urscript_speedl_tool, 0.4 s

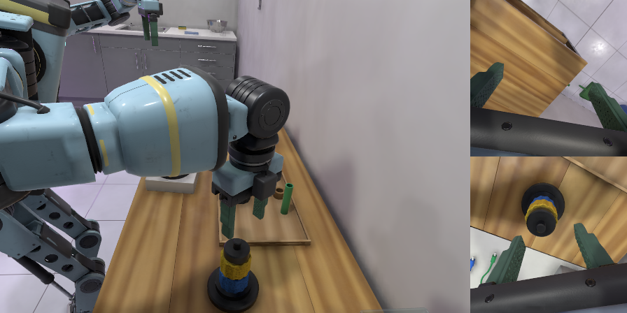R 38 341 368, 1 100 1, 74 -1 68, 64. L -282 161 1051, 0 100 0, -45 0 89, 110. Base. Camera 518, 3 50 86, 100 -7 0

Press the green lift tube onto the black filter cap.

speedl(in_tool([0.061, 0.195, 0.013, 0.01, 0.00, -0.08]), a=5) # right
rq_move(163) # right
speedl(in_tool([0.000, 0.000, 0.000, 0.00, 0.00, 0.00]), a=5) # left
rq_move(0) # left
set_base([0.000, 0.000, 0.000])
